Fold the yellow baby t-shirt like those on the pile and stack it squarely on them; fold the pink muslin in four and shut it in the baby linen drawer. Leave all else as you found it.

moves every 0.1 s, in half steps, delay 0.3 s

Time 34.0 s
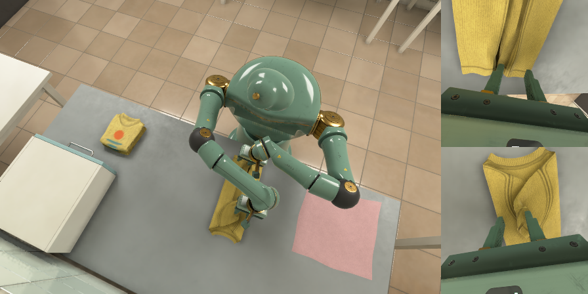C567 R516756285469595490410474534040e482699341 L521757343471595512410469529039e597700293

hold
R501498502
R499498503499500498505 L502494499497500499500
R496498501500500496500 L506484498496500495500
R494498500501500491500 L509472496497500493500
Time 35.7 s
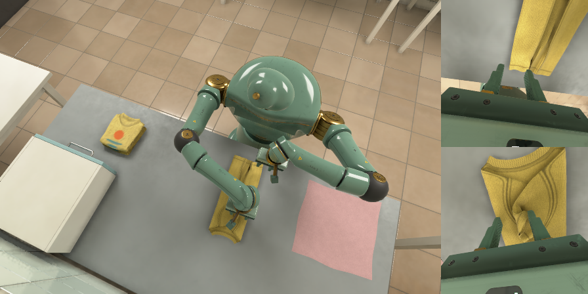C567 R513757284493599488406498535050e468705343 L543745331486599506407484533039e615691296

R527500492498502501500 L576492453495502493500
R529500491496502501500 L569492451494502496500
R530500490 L564494449495502498500
R530498490497504499500 L558494447496502500500
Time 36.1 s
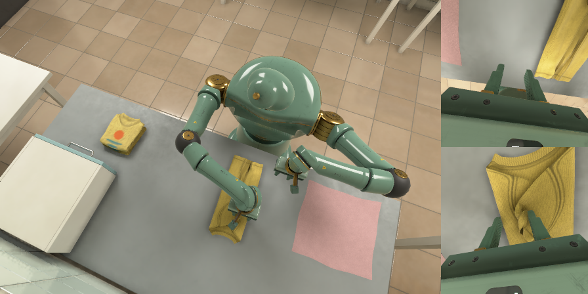C567 R516758283494599486407500536050e469706342 L560743320490599504407489534039e634695300

R527498492 L555494448494502500500
R520494492497506499500 L548494448494502500500
R515488494497510499500 L545496450494502500500
R512482493499514498500 L541498451
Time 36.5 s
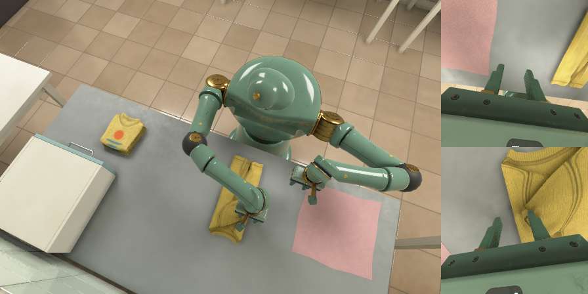C567 R522758281494599485407500538050e475706340 L573742309490600501407491536039e649701306

R510478492499514498500 L536498456496500501500
R508478493499510498500 L528498463496500501500
R507480495499508498500 L522498470496500500500
R505484496500506500500 L517498478
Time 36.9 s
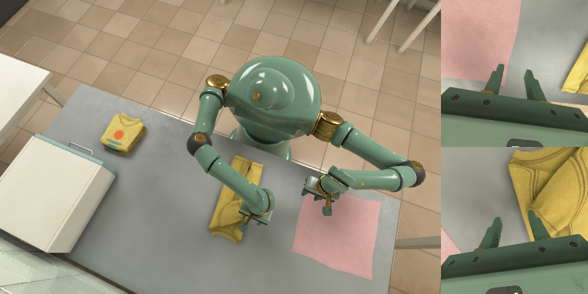C567 R526755279494599484411501545050e479705340 L583741299489599498408491537039e657706311

R502492499
L502498499498500501500
hold
hold
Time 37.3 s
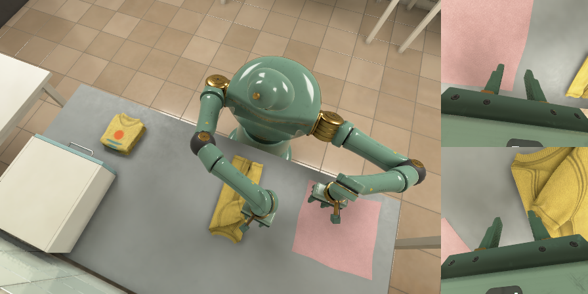C567 R527752277493599484413502550050e482703339 L587741293489599496408491538039e660709313

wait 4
R497496499499506498500
R493492498499512498500
R490490497499516498500
R490490497501518497503
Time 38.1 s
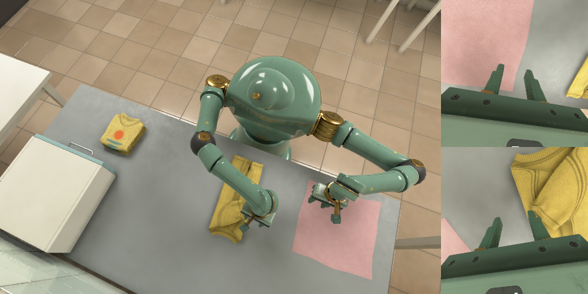C567 R527752278493599484413502550050e482703339 L587741293488599495408491538039e661709313

R488490496500522496500 L501498502
R485488495500524496495
R483488496502526495500
R483490496502528495500
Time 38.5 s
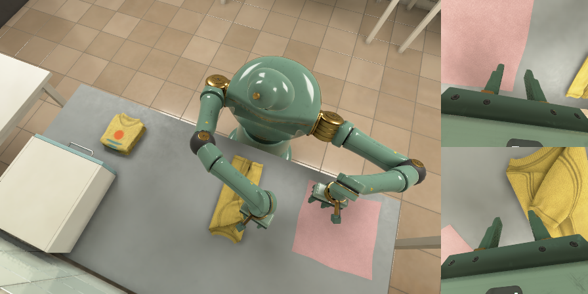C567 R525750277493599485420504560053e482703340 L587741293488599495408491538039e661709313

R483492494500530496500
R480492493500532496500
R480492493502532495500
R480494493502534495503
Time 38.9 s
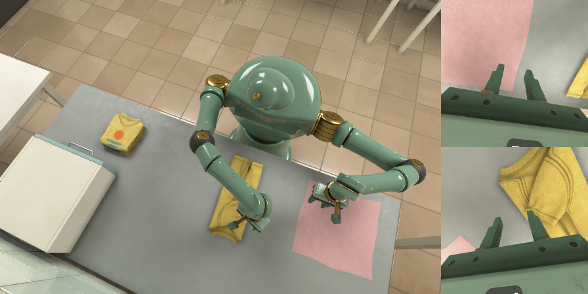C567 R521748276495599487432506573048e482702340 L587741293488599495408491538039e661709313

R481496495502534495500
R479498495503534497497
R478500494503534497500
R480502493503534497495
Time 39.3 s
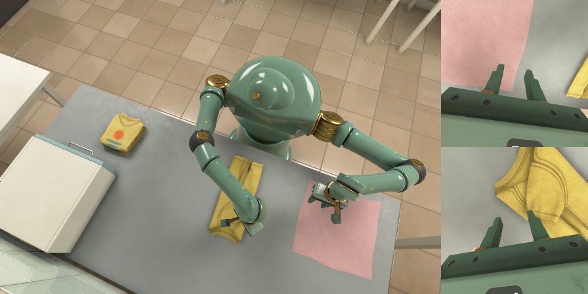C567 R517747274496599489452507588048e481702340 L587741293488599495408491538039e661709313

R478504494503534497500
R478506494504534499500
R478508494504532499500
R481510495503530497500
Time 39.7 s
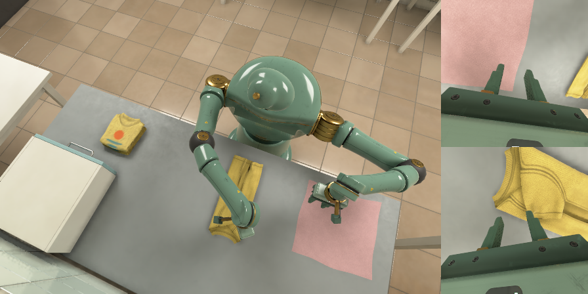C567 R513747272496600493476506597044e482703340 L587741293488599495408491538039e661709313

R481510495503530497503
R481510495503530497497
R483512496504526499500
R486512497502524499500
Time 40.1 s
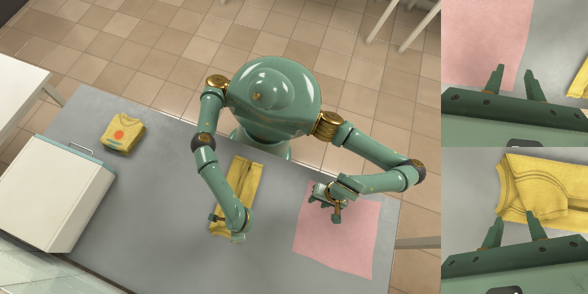C567 R508749271497600496500504600044e482705339 L587741293488599495408491538039e661709313

R488510496501522497500
R488510496501518497500
R488510498502516499500
R493508498502512499500
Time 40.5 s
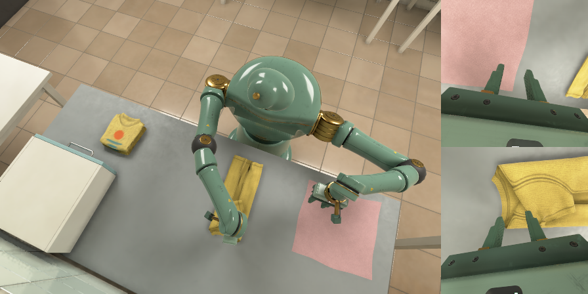C567 R504752270499600499521501598041e483707338 L587741293488599495408491538039e661709313

R496502500500508500500
hold
hold
hold
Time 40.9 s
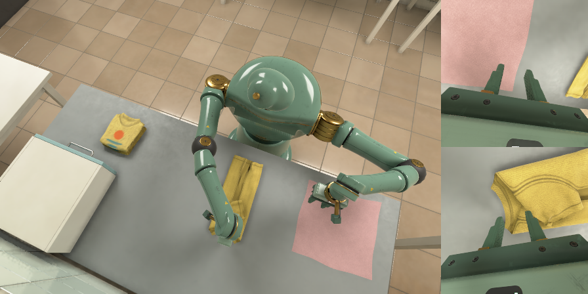C567 R502754269500600500532500595041e483709338 L587741293488599495408491538039e661709313

R500502500500498500503
R497504499500500500495
R497506499
R497508497500500500493
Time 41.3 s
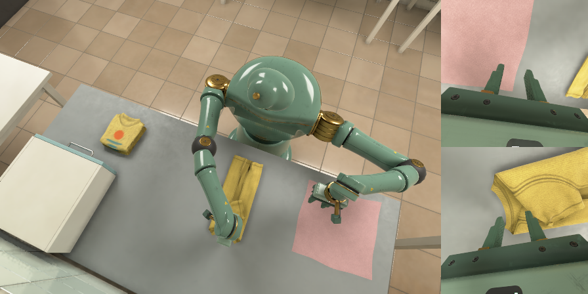C567 R502754269500600500534500594041e483709338 L587741293488599495408491538039e661709313

R497512497500500500500
R497512497500500500496
R497512497
R497514499500502500500
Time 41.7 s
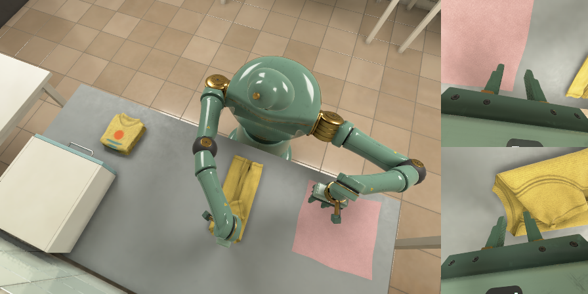C567 R501756268500600500534500594034e484710338 L587741293488599495408491538039e661709313

R498514501
R498514501
R498512501
R498512501500500500503
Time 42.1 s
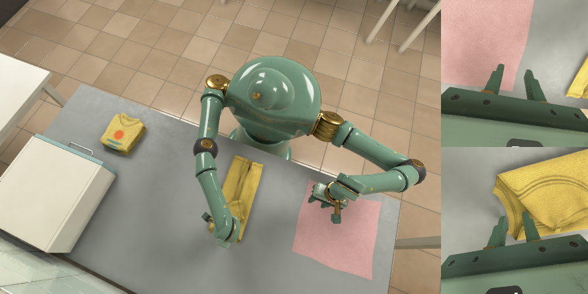C567 R501759268500600501534500594030e484712337 L587741293488599495408491538039e661709313

R500508500
R500508500500500500495
R500508500498500501496
R500508500498500501495
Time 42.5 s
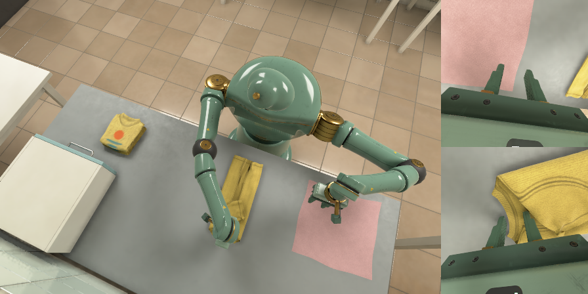C567 R500762267500600500535500594033e483713337 L587741293488599495408491538039e661709313

R501508502e489512500
R502508506500500500495
R500508506
R501508504499500503496
